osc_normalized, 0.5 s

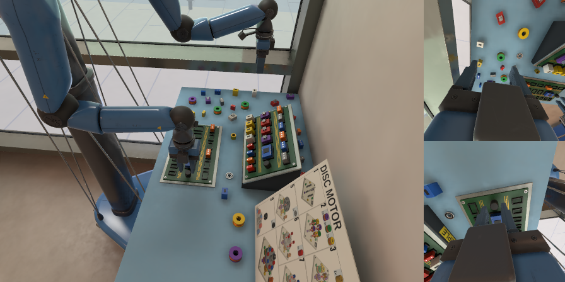R 306 -175 61, 0 0 -100, -100 1 0, 30. L 549 298 202, 0 0 -100, 0 -100 0, 73. Base. Camera 452 -717 761, -8 69 -72, 99 10 0

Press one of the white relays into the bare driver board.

[-0.119, -0.220, 0.402, 0.000, 0.000, 0.000, 0.36, -0.010, 0.256, -0.331, 0.000, 0.000, 0.000, 0.19, 0.000, 0.000, 0.000]
